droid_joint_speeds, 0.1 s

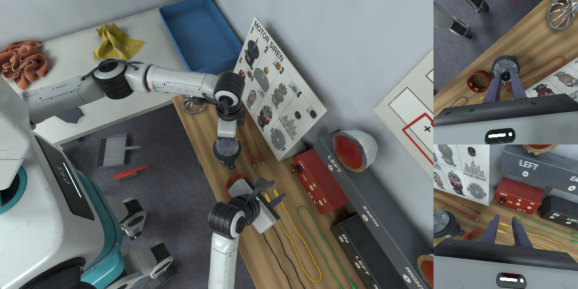R joints 31 42 -22 124 -149 91 38, 553 -273 155, 71 -1 -71, -1 -100 0, 36. L joints 90 -9 -80 45 -97 97 -169, 546 -51 145, -1 0 -100, 68 74 0, 24. Torso joints 380. Camera 315 -327 865, 24 35 -90, 80 -60 -2

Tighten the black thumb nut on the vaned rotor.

[0.00, 0.00, 0.00, 0.00, 0.00, 0.00, 0.00, 0.72, 0.02, 0.01, 0.01, 0.01, 0.01, 0.01, 0.02, 0.69, 0.000]
